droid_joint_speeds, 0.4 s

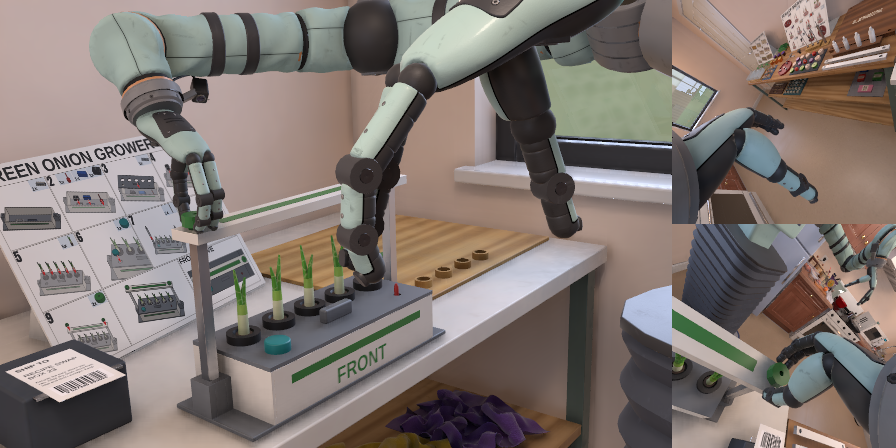R joints 57 72 -49 64 -98 119 43, 462 -412 232, 0 0 -100, -21 98 0, 37, tips 13 14 104, 20 64 105, 5 64 105. L joints 71 48 -43 119 104 -131 119, 457 114 335, 0 0 -100, -100 0 0, 81, tips 13 10 103, 18 -89 104, 3 -90 105. Torso joints 358. Base. Camera 628 387 421, -37 -90 -25, -92 39 -5

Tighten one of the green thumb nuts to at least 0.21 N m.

[0.88, -0.35, -1.38, -0.50, -0.67, 1.07, -2.60, 0.53, 0.000, 0.000, 0.000, 0.000, 0.000, 0.000, 0.002, 0.003, 0.003, 0.01, 0.00, -0.01, 0.01, 0.01, 0.00, 0.01, 0.00, 0.000, 0.000, 0.000, 0.000, 0.000, 0.000, 0.000, 0.000, 0.000, 0.000, 0.000, 0.000, 0.000]
